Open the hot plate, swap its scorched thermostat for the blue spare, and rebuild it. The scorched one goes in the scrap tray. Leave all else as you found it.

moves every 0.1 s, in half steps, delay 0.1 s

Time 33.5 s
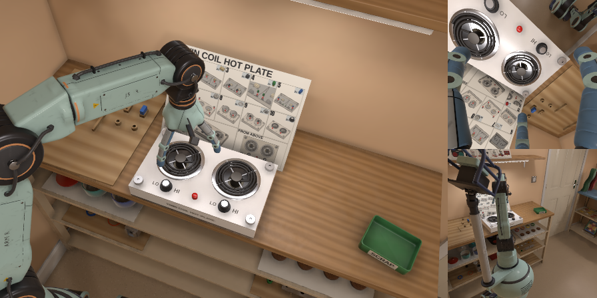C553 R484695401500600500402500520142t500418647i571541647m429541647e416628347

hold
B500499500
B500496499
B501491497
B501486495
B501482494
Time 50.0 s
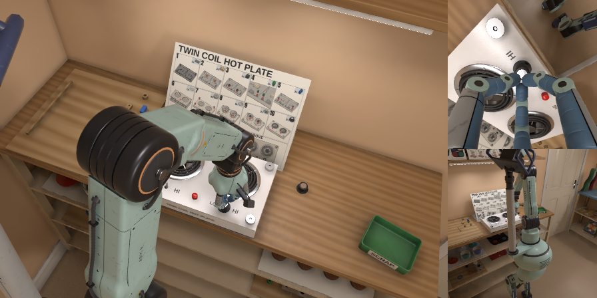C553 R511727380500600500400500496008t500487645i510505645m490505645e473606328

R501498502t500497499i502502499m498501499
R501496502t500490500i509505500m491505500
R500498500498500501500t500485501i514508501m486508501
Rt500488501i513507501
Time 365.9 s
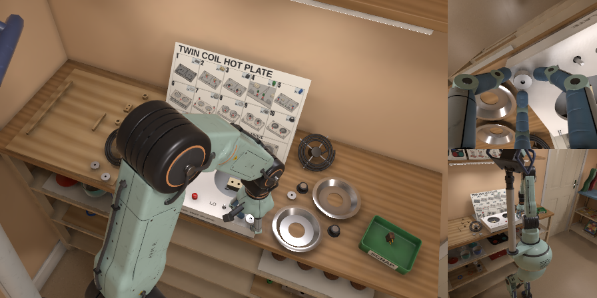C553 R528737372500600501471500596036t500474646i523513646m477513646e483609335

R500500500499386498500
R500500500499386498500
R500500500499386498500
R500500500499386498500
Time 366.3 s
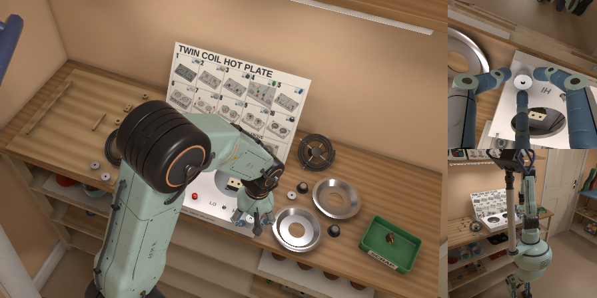C553 R528737372501600500408500540036t500474646i523513646m477513646e483609335

R500500500499386498500
R500500500499394498500
R500500500500434500500
R500500500500476500500
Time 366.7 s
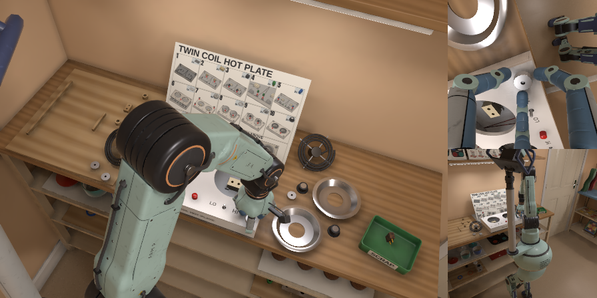C553 R528737372501600500407501463036t500474646i523513646m477513646e483609335

hold
hold
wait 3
R500502500
hold
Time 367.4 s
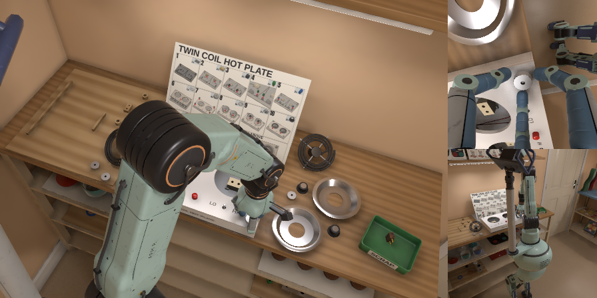C553 R528737372501600501409501458036t500474646i523513646m477513646e483609335

hold
hold
R499500498498504501500t500511500i491495500m510494500
R497500500498506501500
R498500501500510503500t500511500i491495500m510494500
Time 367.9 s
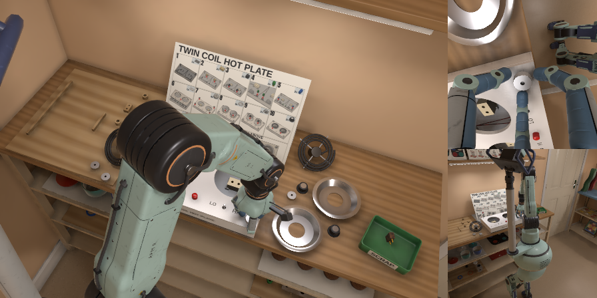C553 R528738371500600500409500460033t500476646i521512646m479512647e484610335

R500500500501522502500t500501499i498499499m503498498
R500500500500560500500t500507495i490495494m510494493
R499502498500596500500t500513492i483491489m517489488
R500500500500612500500m516489490
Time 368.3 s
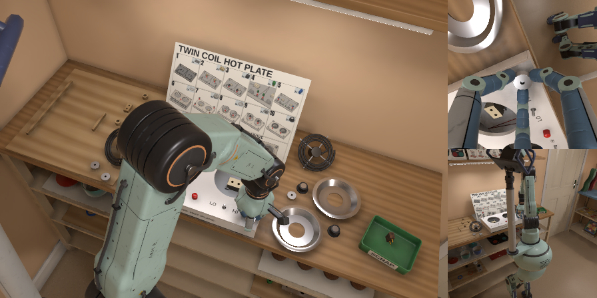C553 R528738372500600500402500483024t500480647i517509647m483510647e484610335

R500498500500614500500t500514493i483492490m517488489
R500498500500616500500
R500498500501616502500
R500498500501616502500
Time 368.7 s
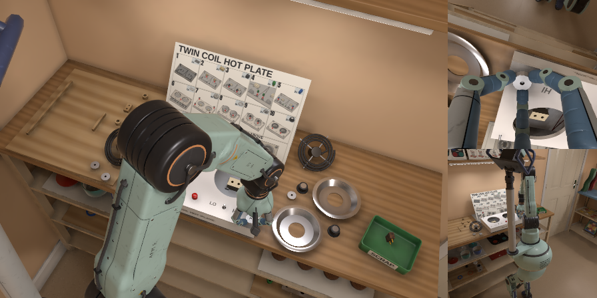C553 R528738372500600500422500563022t500481646i516509645m484510646e484610335

R500498500498616501500
R500498500498616501500
R500498500500614500500
R500498500500616500500
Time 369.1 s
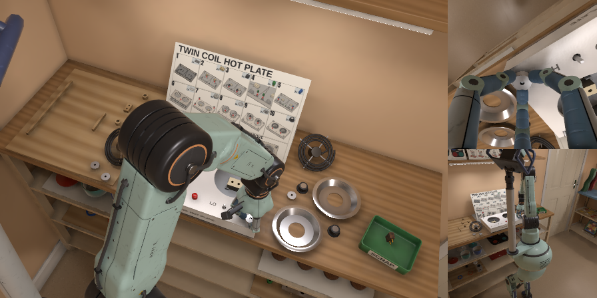C553 R528738372500600499499501600022t500481646i516509645m484509646e484610335

R500498500500616500500
R500498500501616502500
R499498498503616500500
R499498498500616500500
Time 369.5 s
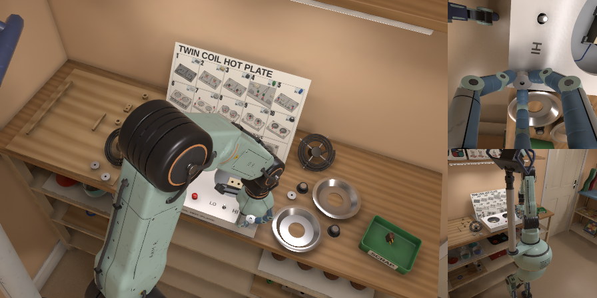C553 R528738372499600500576501565022t500481646i516509645m484509646e484610335

R500498500500614500500
R500498500500616500500
R500498500500616500500
R500498500500616500500
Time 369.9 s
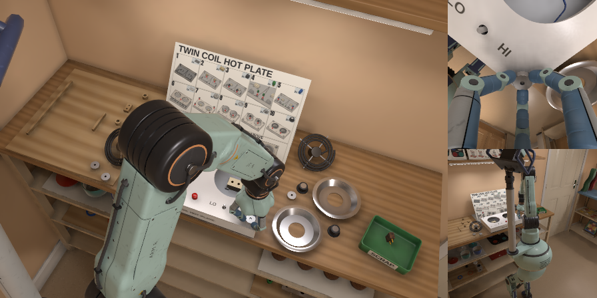C553 R528738372500600500598500483022t500481646i516509645m484510646e484610335

R500498500500616500500
R499498498500616500500i484491490m516487489
R500498500500616500500
R500498500500616500500
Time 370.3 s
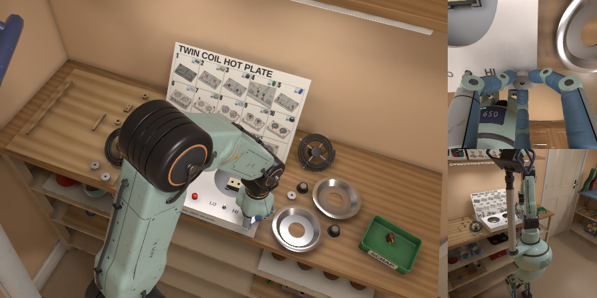C553 R528738372500600500550500413022t500481646i516509645m484509646e484610335

R500498500500616500500
R500498500500616500500
R500498500500608500500
R500498500500568500500
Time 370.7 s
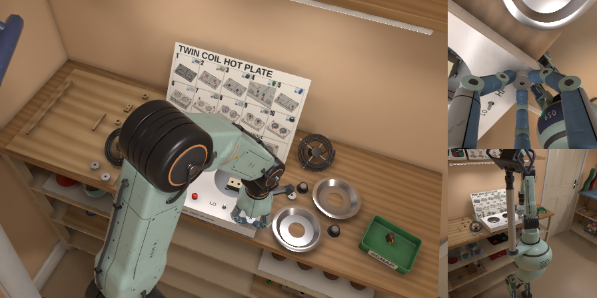C553 R528738372499600500465500406022t500481646i516509645m484509646e484610335

hold
Rt500511494i487493493m514490491
R500498500500500500500t500509496i490494495m511491494
Rt500507497i493496497m508493496
R500498500500496500500t500503499i497498499m503498499
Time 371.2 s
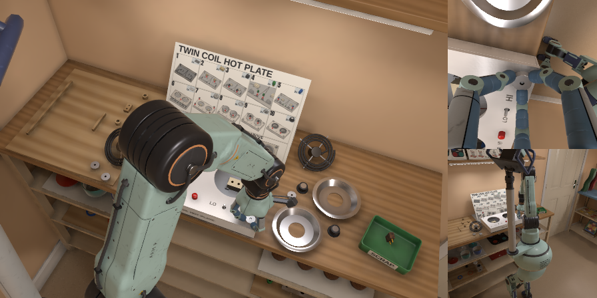C553 R528738372499600500439500421022t500481646i516509645m483509646e484610335

R500498500500490500500t500499500i501500500m499500500
R500498500500480500500t500497500i502501500m498501500
R500500500500466500500t500496500i504502500m497502500
R500500500500434500500
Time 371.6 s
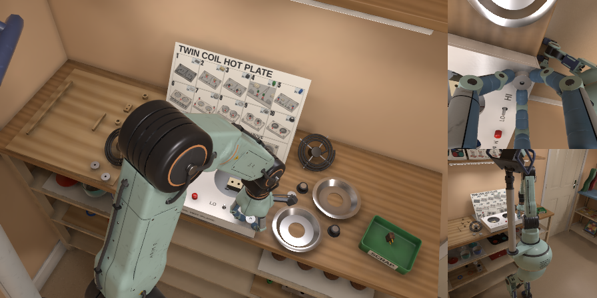C553 R528738372499600500446500416026t500479646i518510646m481510647e484610335

R500500500500404500500i502501500m497502500
R500500500500390500500t500498500i502501500
R500500500500386500500m498502500
R500500500502386499500i502501501
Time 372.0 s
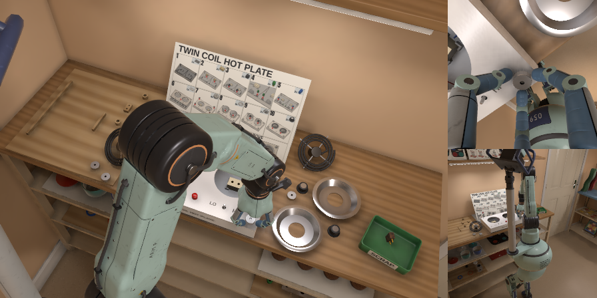C553 R528738372499600500507500400033t500476646i521512646m479512646e484610335

R500500500502386499500t500499501
R499500498500388500500i501501501
R500500500500388500500
R500500500500386500500
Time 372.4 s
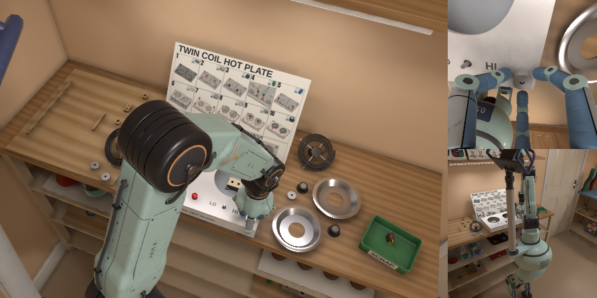C553 R528738371500600500580500440036t500474647i523513647m478513647e484610335

R500500500500386500500
R500500500500386500500
R500500500500388500500
R500500500500386500500
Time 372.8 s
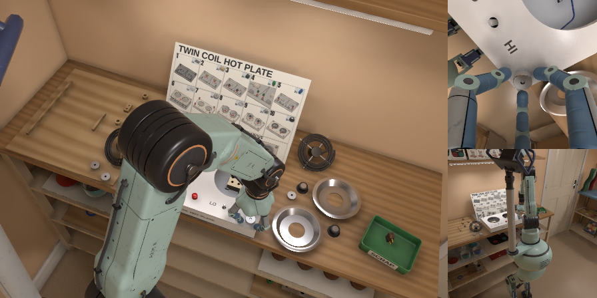C553 R528738372499600500598501522037t500474647i523513647m477513647e484610335

R500500500500386500500
R500500500500386500500
R500500500500386500500
R500500500502386499500
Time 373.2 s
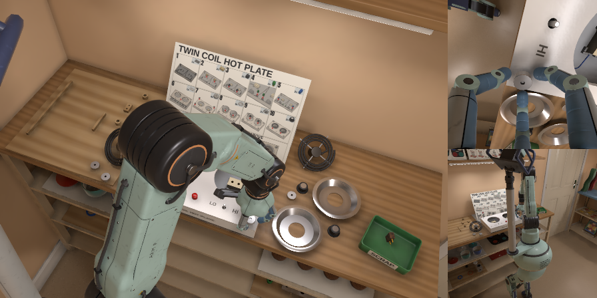C553 R528738372499600500547501588037t500474647i523513647m477513647e484610335

R500500500502388499500
R500500500499386498500
R500500500499386498500
R500500500500386500500
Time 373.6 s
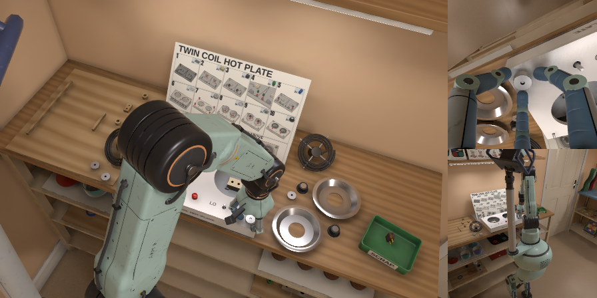C553 R528738372500600500464500593037t500474647i523513647m477513647e484610335

R500500500500396500500
R500500500500434500500
hold
hold
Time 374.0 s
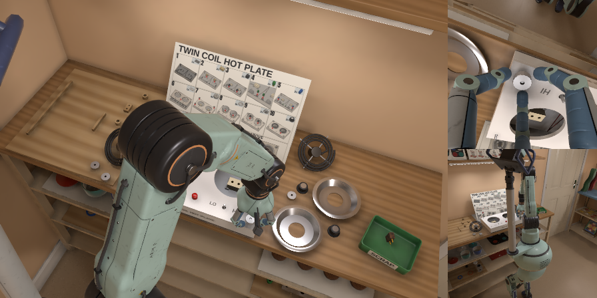C553 R528738372499600500412499547037t500474647i523513647m477513647e484610335

hold
R500500500499502498500t500513500i489494500m510494500
R501502502500506497500
R501502502502512499500t500506500i492496500m508495500
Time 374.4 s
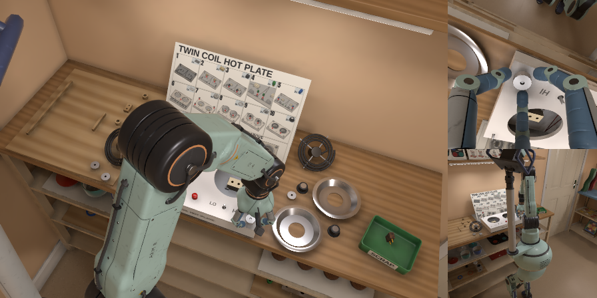C553 R528738372500600500411500546033t500476647i521512647m479512647e484610335

R498500501500524500500t500504497i494496496m505497497
R498502501500560500500t500510493i486492491m512492492
R501502502500596500500t500515491i482491488m516490489
R500500500501610502500t500513493i485493491m513492492
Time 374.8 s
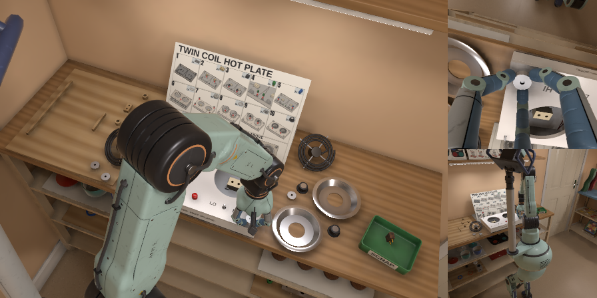C553 R528738372501600500425501566023t500481647i517509647m484510647e484610335

R500498500501614502500t500513494i483492491m514491492
R500498500500614500500t500515493i481491489m516489490
R501498502500616500500
R500498500502616499500
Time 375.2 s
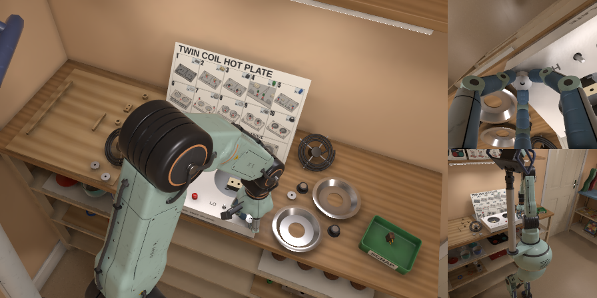C553 R528738372500600499500501600022t500481646i517509646m484510646e484610335

R500498500502614499500m516489490
R501498502501614502500
R501498502501616502500
R500498500502614499500
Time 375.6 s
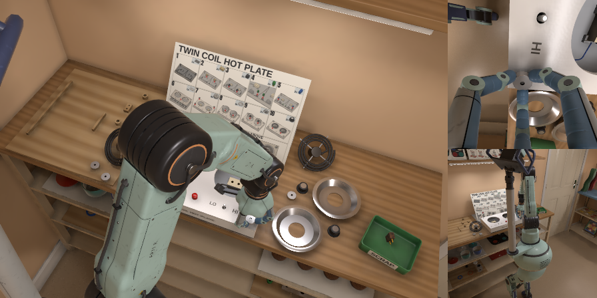C553 R528738372500600500577500563022t500481646i517509646m484510646e484610335

R500498500502616499500
R501498502501616502500
R501498502501614502500
R500498500502614499500
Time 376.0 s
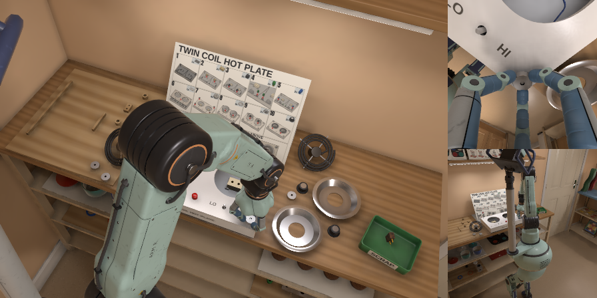C553 R528738372500600500598500481022t500481646i517509646m484510646e484610335

R500498500502614499500m516488489
R501498502500614500500t500513494i483493492m513489492
R501498502500616500500t500510496i485496494m509489494
R500498500500616500500t500512494i483497492m510486492
